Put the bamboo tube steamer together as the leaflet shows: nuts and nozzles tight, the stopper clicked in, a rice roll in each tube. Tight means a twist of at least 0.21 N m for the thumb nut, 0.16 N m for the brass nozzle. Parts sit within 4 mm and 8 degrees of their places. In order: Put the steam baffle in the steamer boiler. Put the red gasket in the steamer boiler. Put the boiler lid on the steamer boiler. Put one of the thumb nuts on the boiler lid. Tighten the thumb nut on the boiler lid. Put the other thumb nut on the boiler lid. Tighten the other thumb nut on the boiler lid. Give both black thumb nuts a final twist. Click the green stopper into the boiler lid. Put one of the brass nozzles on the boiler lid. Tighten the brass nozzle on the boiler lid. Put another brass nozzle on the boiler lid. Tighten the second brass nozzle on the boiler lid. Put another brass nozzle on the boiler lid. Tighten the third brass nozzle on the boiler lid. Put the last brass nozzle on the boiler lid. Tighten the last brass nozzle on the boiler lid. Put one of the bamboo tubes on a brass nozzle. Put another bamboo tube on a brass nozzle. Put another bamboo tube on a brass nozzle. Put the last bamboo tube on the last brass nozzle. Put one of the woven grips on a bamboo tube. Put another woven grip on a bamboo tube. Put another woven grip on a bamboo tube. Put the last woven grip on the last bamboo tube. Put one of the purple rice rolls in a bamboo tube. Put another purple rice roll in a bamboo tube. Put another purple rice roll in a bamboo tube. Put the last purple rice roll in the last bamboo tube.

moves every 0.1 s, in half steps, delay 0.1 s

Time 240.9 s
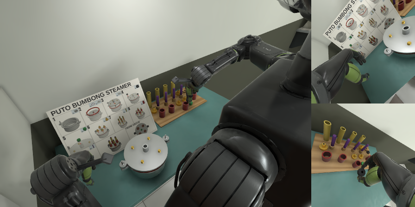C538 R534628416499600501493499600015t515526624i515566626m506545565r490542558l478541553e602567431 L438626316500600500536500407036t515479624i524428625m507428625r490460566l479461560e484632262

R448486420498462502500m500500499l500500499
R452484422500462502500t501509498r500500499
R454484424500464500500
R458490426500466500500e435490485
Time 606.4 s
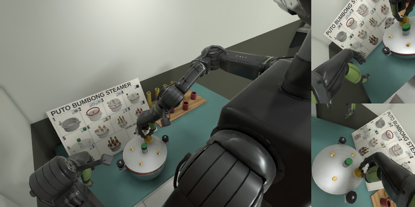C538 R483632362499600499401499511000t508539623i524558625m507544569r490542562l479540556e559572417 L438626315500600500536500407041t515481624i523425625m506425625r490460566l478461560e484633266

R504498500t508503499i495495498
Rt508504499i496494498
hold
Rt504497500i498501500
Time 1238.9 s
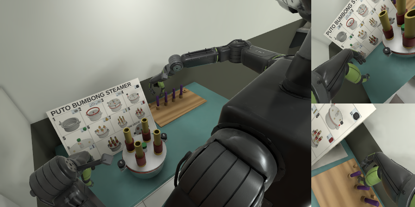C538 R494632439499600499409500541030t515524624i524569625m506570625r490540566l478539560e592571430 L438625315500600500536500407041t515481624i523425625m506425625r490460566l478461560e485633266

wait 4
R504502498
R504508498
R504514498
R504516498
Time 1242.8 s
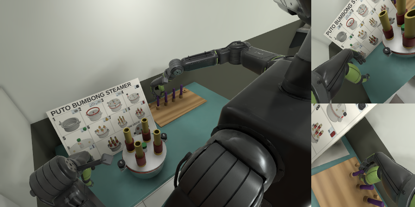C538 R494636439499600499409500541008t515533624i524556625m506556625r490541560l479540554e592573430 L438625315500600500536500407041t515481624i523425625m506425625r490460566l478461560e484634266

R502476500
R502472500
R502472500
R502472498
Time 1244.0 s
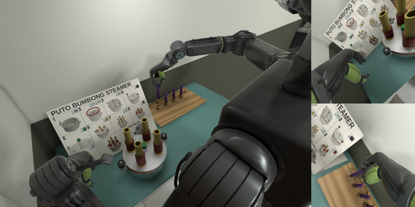C538 R495612433499600499409500541008t515533624i524555625m506556625r490541559l479540554e595563430 L438625315500600500536500407041t515481624i523425625m506425625r490460566l478461560e485633266

R497452442500496498500
R493452434500496500500
R493454434500496500500
R493458434500494500500
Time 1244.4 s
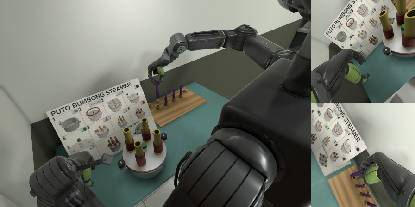C538 R494602421500600500408500539008t515533624i524555625m506556625r490541559l479540554e592557430 L438626315500600500536500407041t515481624i523425625m506425625r490460566l478461560e485633266

R493460436
R495458434498496500500e476470491
R495456434498496500500
R495456432500494500500
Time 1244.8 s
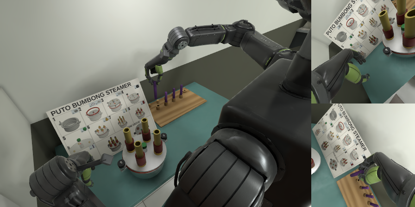C538 R492593407500600499407500536008t515533624i524555625m506556625r490541559l479540554e587552428 L438626315500600500536500407041t515481624i523425625m506425625r490460566l478461560e485633266

R495458432500494500500
R489460434500496500500
R483464435500496500500
R477470431500494500500e453472474
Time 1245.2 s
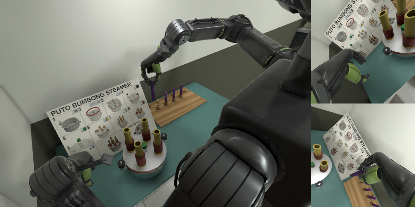C538 R490585393500600499405500533008t515533624i524555625m506556625r490541559l479540554e580545425 L438625315500600500536500407041t515481624i523425625m506425625r490460566l478461560e485633266

R473478429498492500500
R471484431500492500500
R469484431500492500500
R467486433500492502500
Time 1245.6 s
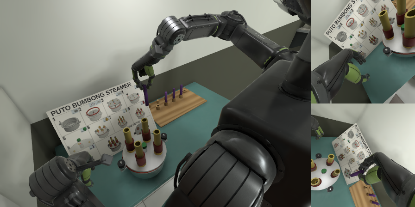C538 R483581378500600499404500527008t515533624i524555625m506556625r490541559l479540554e569541419 L438625315500600500536500407041t515481624i523425625m506425625r490460566l478461560e484634266

R467490435500492502500
R467494439500494502500e450488462
R465496446498496500500
R463500448498496500500
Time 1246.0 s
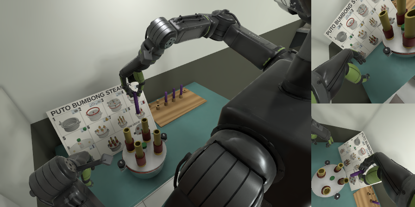C538 R475579364500600499403500522008t515533624i524555625m506556625r490541559l479540554e558538411 L438625315500600500536500407041t515481624i523425625m506425625r490460566l478461560e484633266

R463504448500494500500
R470506453t501505499i499498499m500497498r500501499l500501499
R478506463500496502500e474488467
R487508477e489482476
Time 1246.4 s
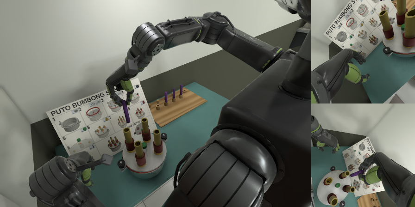C538 R467581354501600499402501519008t515533624i524556625m506556625r490542559l478541554e548538403 L438626315500600500536500407041t515481624i523425625m506425625r490460566l478461560e485633266

R493508488
R500510496e496498492
R502510498
R504510500
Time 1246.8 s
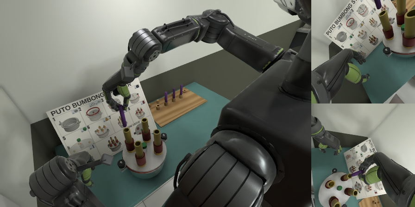C538 R465583351500600499402500518008t516533624i524556625m506556625r490542559l478541553e546536400 L438625315500600500536500407041t515481624i523425625m506425625r490460566l478461560e484634266

R502506500
R502502500
hold
hold
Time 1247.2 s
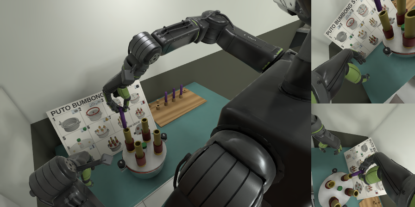C538 R465584351500600499402500518008t516533624i524556625m506556625r490542559l478541553e546536400 L438625315500600500536500407041t515481624i523425625m506425625r490460566l478461560e484634266

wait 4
R504498500
R504500500498500498500
R504502498
R504502498498500498500
R504502498498500498500
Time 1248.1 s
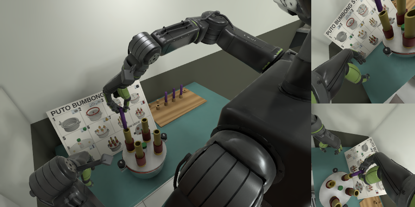C538 R465585351501600498402501518008t516533624i524556625m506556625r490542559l478541553e546537400 L438626315500600500536500407041t515481624i523425625m506425625r490460566l478461560e484634266

R504502498
R506500498498500498500
R506500500
hold
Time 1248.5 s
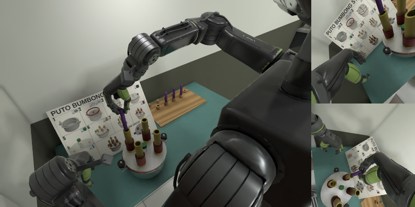C538 R465586350502600497402503518008t516533624i524556625m506556625r490542559l478541553e546538400 L438626315500600500536500407041t515481624i523425625m506425625r490460566l478461560e484634266

hold
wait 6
R502500498
hold
R502502500
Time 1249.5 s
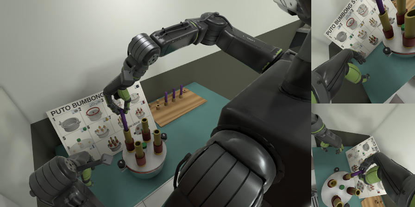C538 R465586350503600496402503518008t516533624i524556625m506556625r490542559l478541553e546538400 L438626315500600500536500407041t515481624i523425625m506425625r490460566l478461560e484634266

R504502500t499505499m500498500
R504504500
R504504500
R502508500
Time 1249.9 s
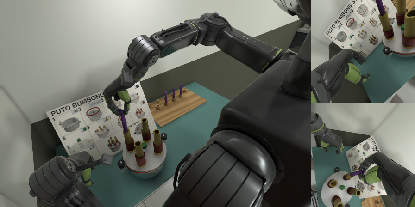C538 R465587350502600496402503518008t515533624i523556625m506556625r490542559l478541553e546538400 L438625315500600500536500407041t515481624i523425625m506425625r490460566l478461560e484634266

R504498500
hold
R502494500
hold
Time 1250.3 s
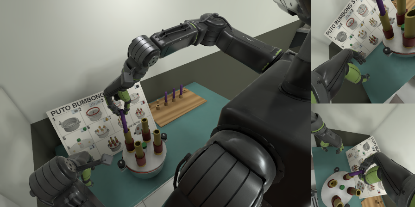C538 R465587350503600496402503518008t514533624i523556625m506556626r490542559l478541553e545538400 L438626315500600500536500407041t515481624i523425625m506425625r490460566l478461560e484634266

hold
hold
R504496500t502505498m499497498
R504494500
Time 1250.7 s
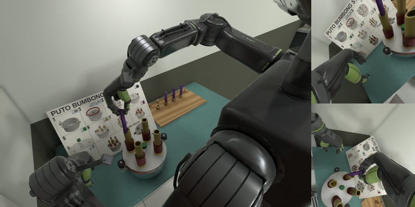C538 R465587350503600496402503518008t514533624i523556625m506556626r490542559l478541553e545538400 L438626315500600500536500407041t515481624i523425625m506425625r490460566l478461560e484634266

R504492500
R504492500
R504494500
hold
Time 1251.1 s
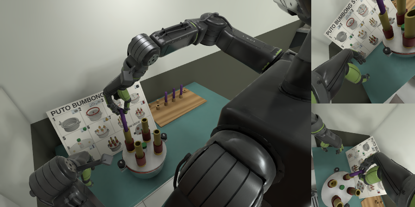C538 R465586350502600496402503518007t516534624i523556625m506555625r490542559l478541553e546538400 L438626315500600500536500407041t515481624i523425625m506425625r490460566l478461560e484634266

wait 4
Rt500505499
hold
hold
R504496500502500502500
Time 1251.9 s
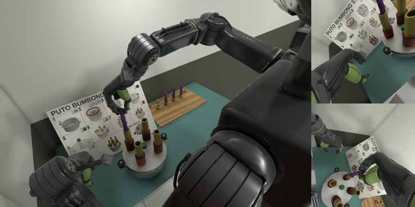C538 R465586350502600496402503518007t515533624i523556625m506555625r490542559l478541553e546538400 L438626315500600500536500407041t515481624i523425625m506425625r490460566l478461560e484634266

hold
R504498500504500502500
R504500500506500502500
R504498498506500502500
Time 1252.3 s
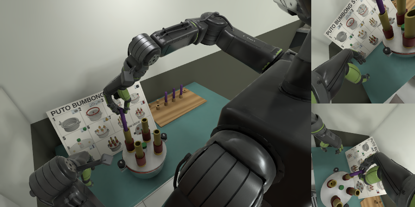C538 R465586351502600498402502518007t515534624i523556625m506556625r490542559l478541553e546537400 L438626315500600500536500407041t515481624i523425625m506425625r490460566l478461560e484634266

R504498498506500504500
R504498500506500504500
R504498500506500502500
R504498500504500502500
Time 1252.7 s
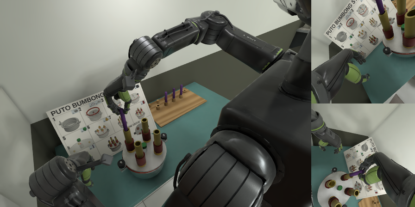C538 R465586350500600503402499518007t515534624i523556625m506556625r490542559l478541553e545536399 L438626315500600500536500407041t515481624i523425625m506425625r490460566l478461560e484634266

R504498500504500502500
hold
hold
hold
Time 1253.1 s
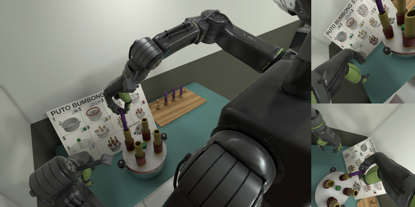C538 R465586351499600506402498518007t515534624i523556625m506556625r490542559l478541553e545536398 L438626315500600500536500407041t515481624i523425625m506425625r490460566l478461560e484634266

Rt499505499i500498500m501498500
hold
hold
hold
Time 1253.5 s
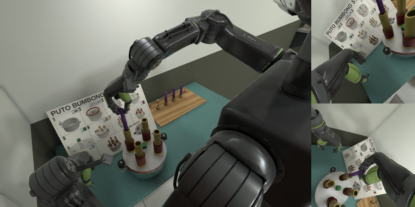C538 R465586351499600506402498518007t515534624i524556626m506556626r490542559l478541553e545536398 L438626315500600500536500407041t515481624i523425625m506425625r490460566l478461560e484634266

Rt500504499m499496498
hold
R504498500
R504500500
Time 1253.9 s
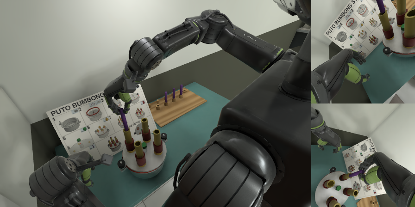C538 R465586351499600506402498518007t514534624i524556626m506556626r490542559l478541553e545536398 L438626315500600500536500407041t515481624i523425625m506425625r490460566l478461560e484634266

R506500500
R506500500
R504500502
R502500500
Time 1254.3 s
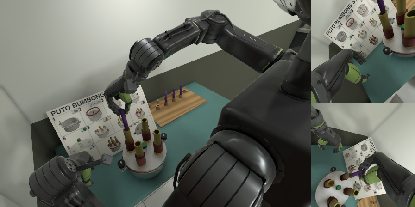C538 R466587350499600506402498518007t514534624i524556626m506556626r490542559l478541553e545536398 L438626315500600500536500407041t515481624i523425625m506425625r490460566l478461560e484634266

R502500500
hold
R504500500t501505498m500497498
R504500500
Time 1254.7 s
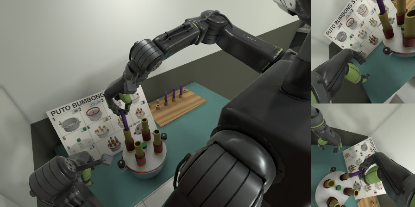C538 R466587351499600506402498518007t514534624i524556626m506556626r490542559l478541553e545536398 L438626315500600500536500407041t515481624i523425625m506425625r490460566l478461560e484634266

R502500500
R502500500
R504502500
hold
